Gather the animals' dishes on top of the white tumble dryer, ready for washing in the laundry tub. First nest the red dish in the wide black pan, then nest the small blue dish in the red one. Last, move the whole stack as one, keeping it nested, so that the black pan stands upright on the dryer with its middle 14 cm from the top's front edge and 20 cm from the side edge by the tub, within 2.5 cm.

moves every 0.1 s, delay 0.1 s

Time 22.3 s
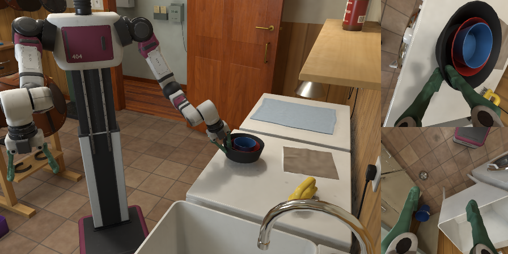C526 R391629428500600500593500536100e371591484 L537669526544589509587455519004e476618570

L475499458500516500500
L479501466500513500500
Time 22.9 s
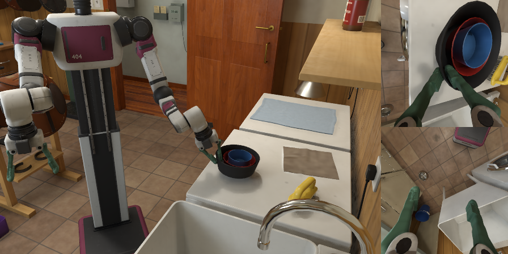C526 R391629428500600500593500536100e371591484 L529670511545589501589455501004e470619562

L500500500
L499508495
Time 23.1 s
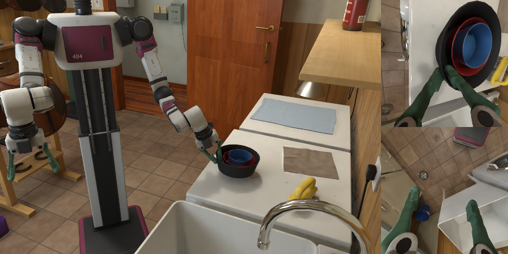C526 R391629429500600500593500536100e371591484 L529670512545589501589455501004e470619561

L499515491500500498500
L499516493
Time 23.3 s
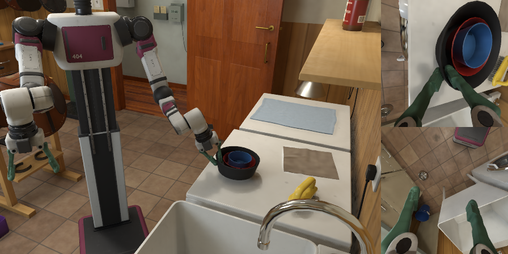C526 R391629428500600500593500536100e371591484 L529674510545589501589455501004e470618559

L498513498500500500514
L499506500500500500513
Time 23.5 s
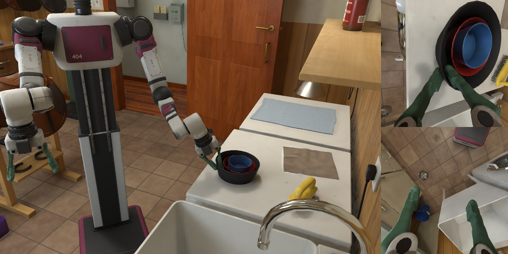C526 R391629428500600500593500536100e371591484 L529677509545589501589455501004e469618558

hold
hold
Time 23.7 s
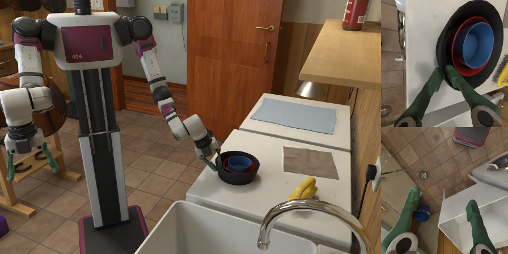C526 R390629428500600500593500536100e371591484 L529677509545589501589455501013e469618557

hold
hold
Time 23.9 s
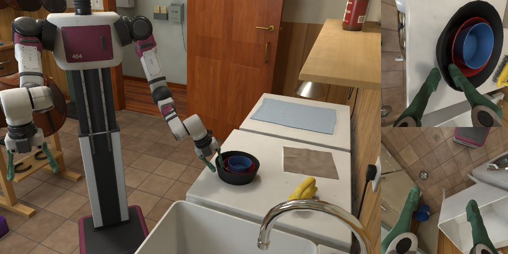C526 R390629428500600500593500536100e371591484 L529677509545589501589455501019e469618557

L498498500
L495483501
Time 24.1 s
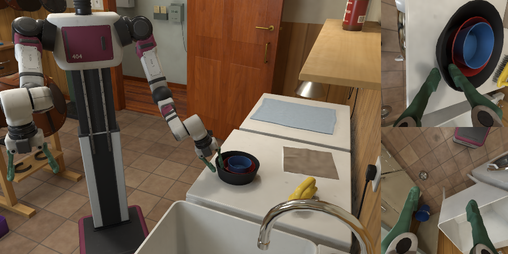C526 R390629428500600500593500536100e371591484 L529677509545589501589455501019e469618558

L492468500500500500540
L491459492500500500540
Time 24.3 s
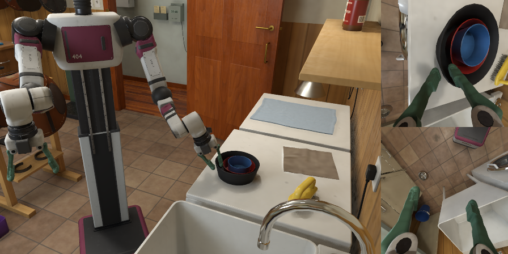C526 R390629428500600500593500536100e371591484 L527670509546589500589454501019e468619559

L491457482500500500540
L492460471500500500540
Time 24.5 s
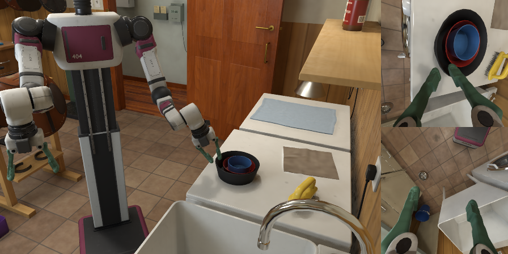C526 R390629429500600500593500536100e371591484 L525661505546589500589454501024e468618557

L493468466501499500536
L496482477
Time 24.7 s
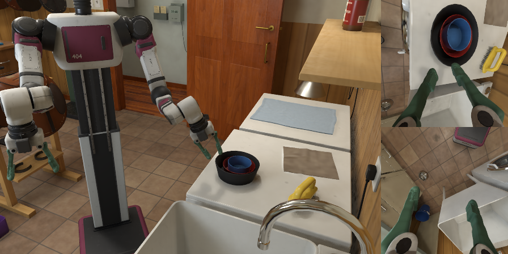C526 R390629428500600500593500536100e371591484 L523653498546589500589454501040e469615549

L498494492500500500500
hold
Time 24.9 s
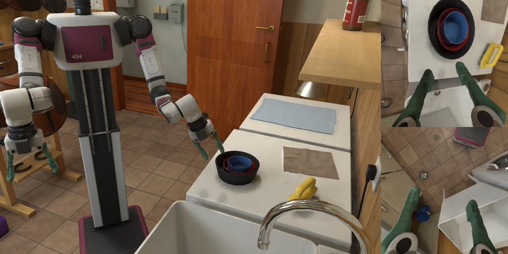C526 R390630428500600500593500536100e371591484 L523652495546589501589454501058e469614547

hold
hold
